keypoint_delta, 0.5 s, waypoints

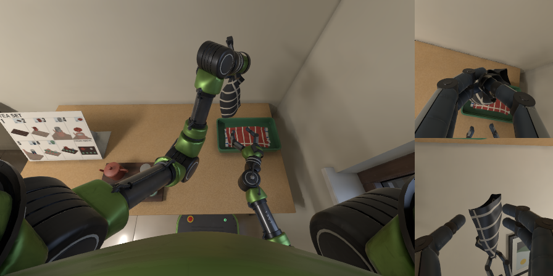R 157 654 393, -32 9 94, -95 0 -32, 55, tips 0 -37 146, 12 35 147, -12 36 146. L 91 429 529, 0 77 64, 98 -12 14, 0, tips 0 4 144, 12 -5 148, -12 -4 147. Base. Camera 1655, 0 88 48, 100 0 0

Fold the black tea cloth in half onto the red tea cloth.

R500500500504500501496500499t500500500i500500500m500500500 L480500507554499482555505489t500472481i500527484m500524486 B500500500
